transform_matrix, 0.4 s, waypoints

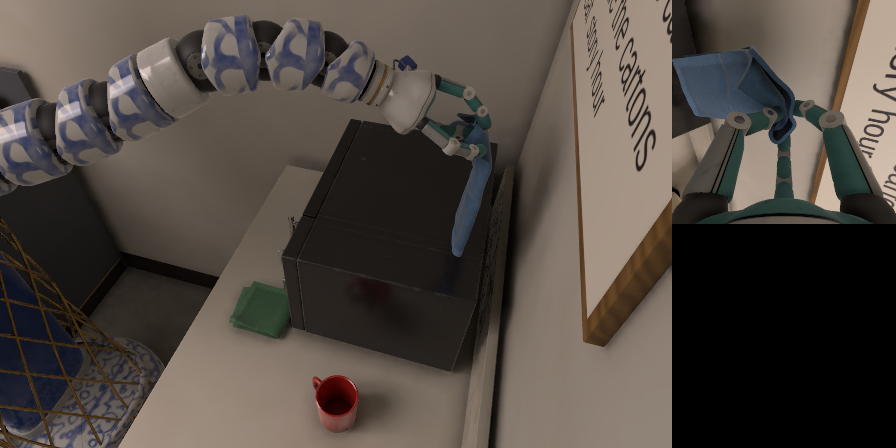R 1111 231 528, 88 19 -44, 47 -44 76, 24, tips 0 -8 146, 14 7 149, -32 19 146. Camera 1097 -371 946, -22 65 -73, 95 30 -1
matrix: 0.049 0.473 0.880 1.111 0.878 -0.441 0.188 0.231 0.477 0.763 -0.437 0.528; gripper: 0.024; thumb: 0.000 -0.008 0.146; index: 0.014 0.007 0.149; middle: -0.032 0.019 0.146

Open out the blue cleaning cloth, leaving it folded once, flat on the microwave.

matrix: 0.050 0.474 0.879 1.111 0.877 -0.441 0.188 0.231 0.477 0.762 -0.438 0.528; gripper: 0.009; thumb: 0.000 -0.006 0.146; index: 0.005 0.003 0.145
